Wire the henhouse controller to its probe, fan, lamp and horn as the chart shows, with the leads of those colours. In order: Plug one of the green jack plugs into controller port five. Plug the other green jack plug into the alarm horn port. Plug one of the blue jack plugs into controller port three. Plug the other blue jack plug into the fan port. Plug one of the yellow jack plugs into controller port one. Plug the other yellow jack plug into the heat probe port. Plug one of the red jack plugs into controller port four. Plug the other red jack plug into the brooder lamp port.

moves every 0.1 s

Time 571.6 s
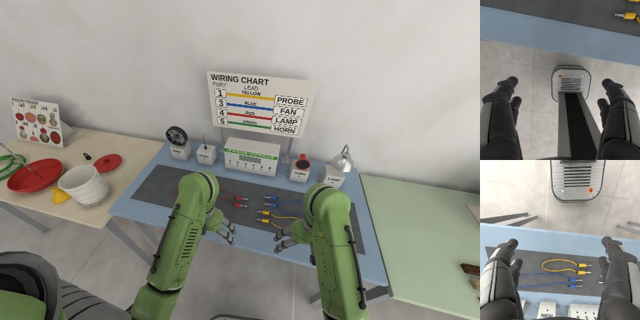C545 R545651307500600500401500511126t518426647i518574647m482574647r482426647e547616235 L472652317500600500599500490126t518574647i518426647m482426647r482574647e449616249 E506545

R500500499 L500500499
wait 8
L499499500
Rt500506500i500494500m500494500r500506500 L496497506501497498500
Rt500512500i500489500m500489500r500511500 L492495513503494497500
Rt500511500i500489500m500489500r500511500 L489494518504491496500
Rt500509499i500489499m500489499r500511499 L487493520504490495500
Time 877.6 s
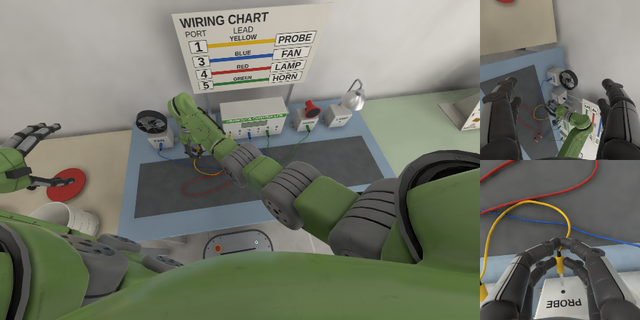C563 R448680352501599485400500492000t518495647i518506648m482511647r482487647e499612304 L374606308500571571503429571126t518574647i518426647m482426647r482574647e424619247 E491563

R501498503
R501499504
R500499504
R500499505
R500499505
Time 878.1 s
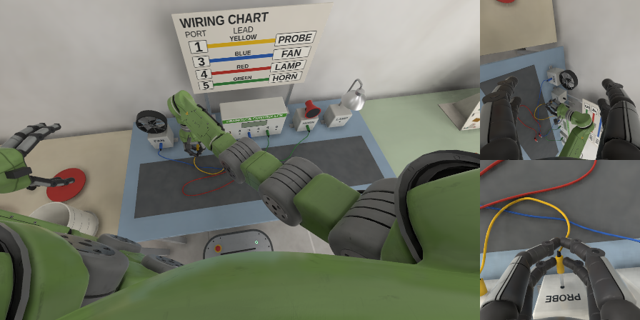C563 R448680354501599484400500492000t518495647i518506648m482511647r482487647e498608306 L374606308500571571503429571126t518574647i518426647m482426647r482574647e424619247 E491563

R501499505
R501499504
R500499504
R500499503502500500500
R500499502505500500500
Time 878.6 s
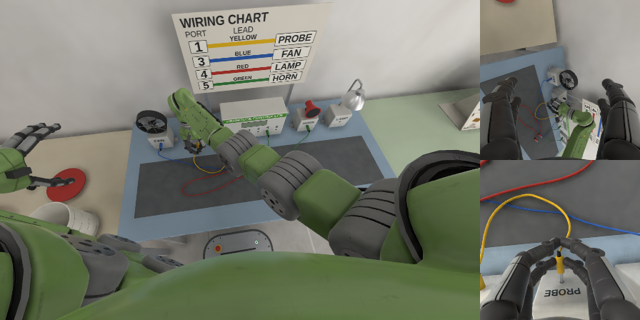C563 R447680357502599485400500492000t518495647i518506648m482511647r482487647e497605309 L374606308500571571503429571126t518574647i518426647m482426647r482574647e424619247 E491563

R501499501507500501500
R501500502508500501500
R502500503508500501500
R501499503508500501500
R501499503507500501500
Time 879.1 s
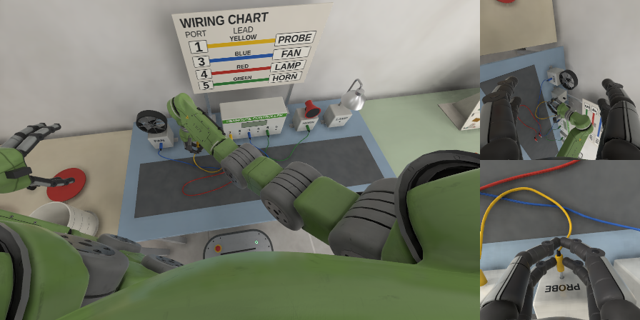C563 R447681359500600498400500492000t518495647i518506648m482511647r482487647e500613303 L374606308500571571503429571126t518574647i518426647m482426647r482574647e424619247 E491563

R500499503
hold
R501499502t500508497i500488495m500490497r500510497
Rm500491497
hold
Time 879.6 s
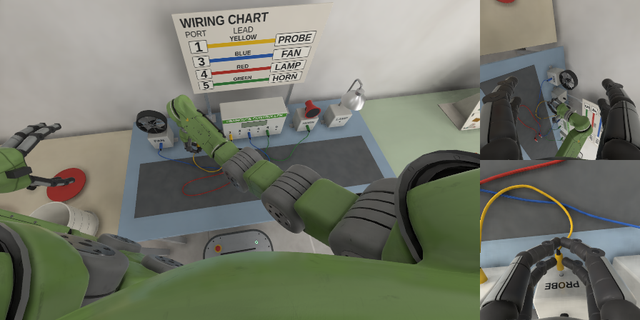C563 R447680359500600501400500492000t518495647i518507648m482510647r482487647e500614302 L374606308500571571503429571126t518574647i518426647m482426647r482574647e424619247 E491563

R501499499r500510496
Rt500508496i500487494
hold
hold
R501499499
hold
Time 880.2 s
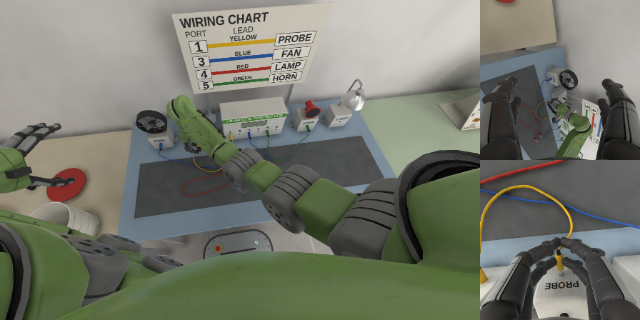C563 R447680359500600501400500492000t518496647i518507648m482510647r482487647e500615302 L374606308500571571503429571126t518574647i518426647m482426647r482574647e424619247 E491563

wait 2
Ri500488494r500509496
Rt500501498i500495497m500496498r500505498
Rt500490499i500506498m500505499r500497499
Rt500485500i500513499m500510500r500493500
Rt500486500i500515500m500511500r500492500
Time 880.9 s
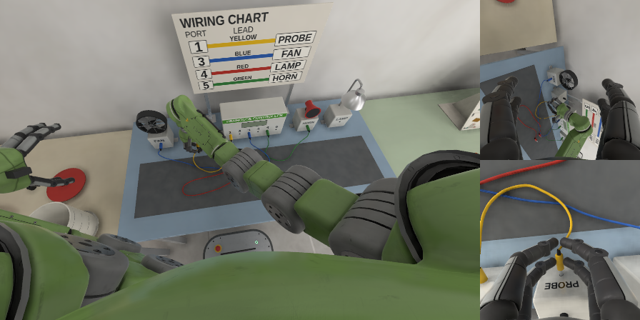C563 R447680359500600501400500492007t518488646i518510646m482514646r482485646e500614302 L374606308500571571503429571126t518574647i518426647m482426647r482574647e424619247 E491563

Ri500511500
Ri500505500m500503500r500497500
hold
hold
R502501497500499500500
R503502495500497500500
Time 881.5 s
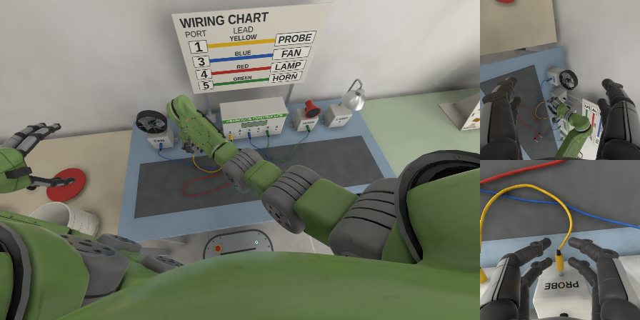C563 R447680359500600501400500492026t518479647i518521646m482521647r482479647e500615301 L374606308500571571503429571126t518574647i518426647m482426647r482574647e424619247 E491563

R504502491500496500500
R504501490501496500500
R503501490500496500500
R502500492500497500500
R502500495500498500500
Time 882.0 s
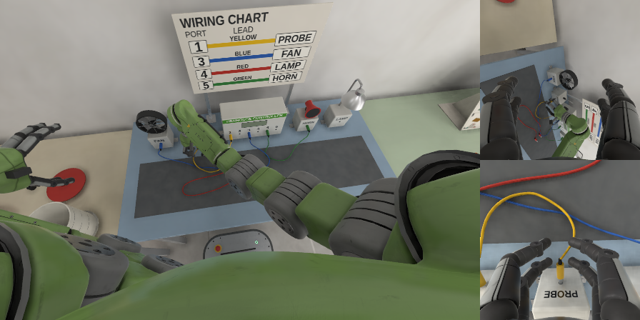C563 R448681355500600502401500485026t518479647i518521646m482521647r482479647e502619298 L374606308500571571503429571126t518574647i518426647m482426647r482574647e424619247 E491563

hold
hold
hold
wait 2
R502498499
hold
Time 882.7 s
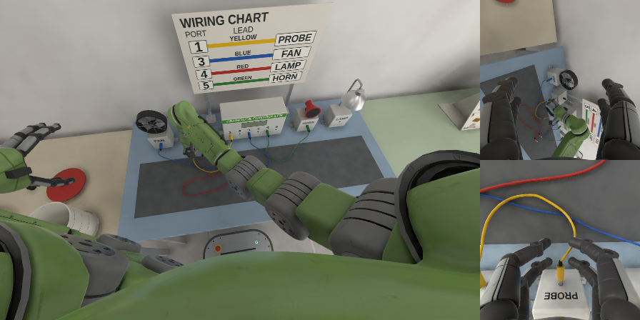C563 R448682354500600501401500484026t518479647i518521646m482521647r482479647e503619298 L374606308500571571503429571126t518574647i518426647m482426647r482574647e424619247 E491563

hold
Rt500501500r500501500
Rt500505500i500495500m500495500r500505500
R500499499
Rt500505500m500495500r500505500
Rt500503499i500496499m500496499r500505499
Rt500509497i500487495m500487495r500514495
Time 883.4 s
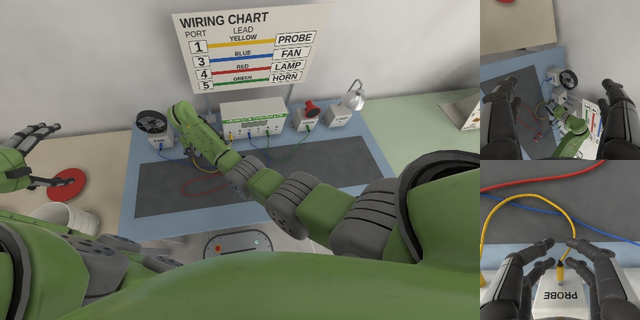C563 R448681354500600501401500484015t518485646i518516646m482516646r482485647e502619298 L374606308500571571503429571126t518574647i518426647m482426647r482574647e424619247 E491563

Rt500502499i500497499m500497499r500504499
Rt500508497i500489496m500489496r500511495
Rt500514493i500480490m500479489r500521489
Rt500523487i500469480m500467479r500533479
Rt500518491i500476486m500471483r500529483
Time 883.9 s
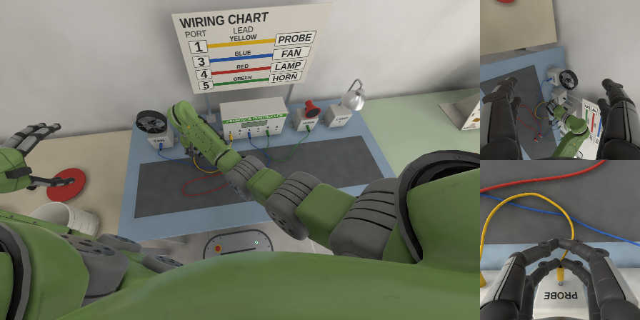C563 R448682354500600501401500484000t518494643i518504642m482508644r482493644e502619298 L374606308500571571503429571126t518574647i518426647m482426647r482574647e424619247 E491563

Rt500513494i500482491m500477488r500523488
Rt500509496i500487494m500484492r500515492
Rt500506498i500492497m500489496r500510496
Rt500502500i500498500m500495499r500504499
Rt500501500i500500501m500497499r500502500
Ri500499500m500496499r500503500
Rt500502499i500498499
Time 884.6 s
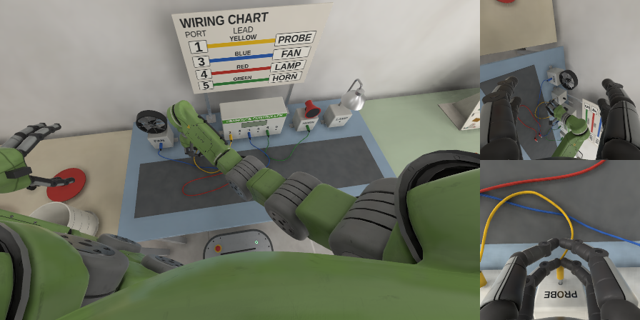C563 R448681354500600502401500484000t518493645i518506644m482507645r482494644e502619298 L374606308500571571503429571126t518574647i518426647m482426647r482574647e424619247 E491563

hold
Rt500503499i500497499
hold
Rm500495498
Rr500504499
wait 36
R501501501
R501501503
R501501505
R500501505
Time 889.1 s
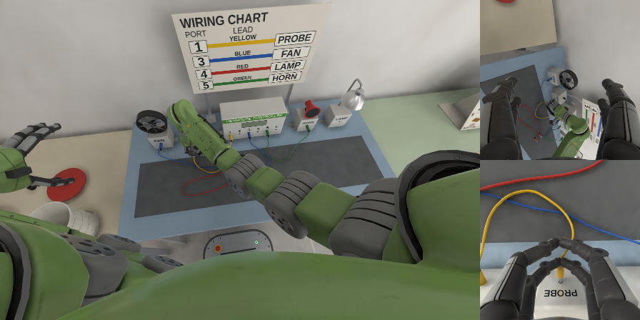C563 R448681355500600501401500484000t518493645i518506644m482506645r482494645e502618299 L374606308500571571503429571126t518574647i518426647m482426647r482574647e424619247 E491563

R500501506
R500501507
R501501509
R501500511
R500500512
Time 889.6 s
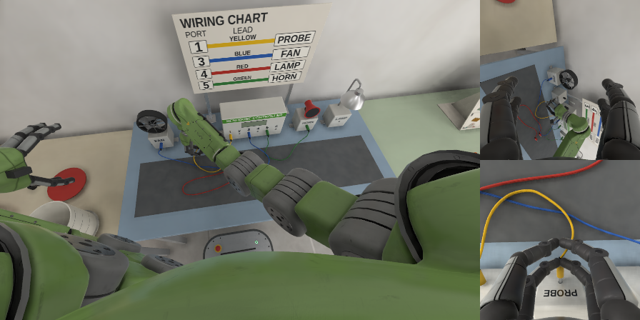C563 R448681357500600500401500484000t518493645i518506644m482506645r482494645e501617302 L374606309500571571503429571126t518574647i518426647m482426647r482574647e424619249 E491563

R500500514
R500500516
R500502503500500500500
R501501503501500500500
hold
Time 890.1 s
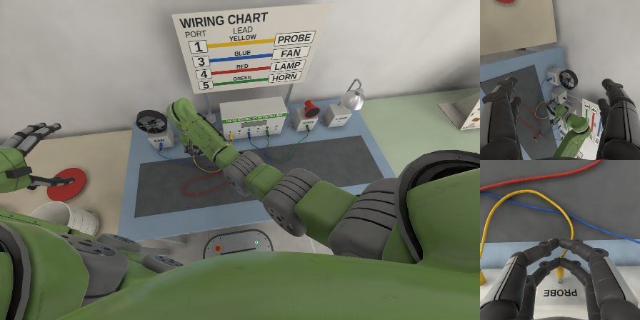C563 R448681356500600500401500485000t518493645i518506644m482506645r482494645e501617300 L374606308500571571503429571126t518574647i518426647m482426647r482574647e424619247 E491563

hold
hold
hold
R503500501501500500500
R503500499t500500499i500499500m500500499r500502500
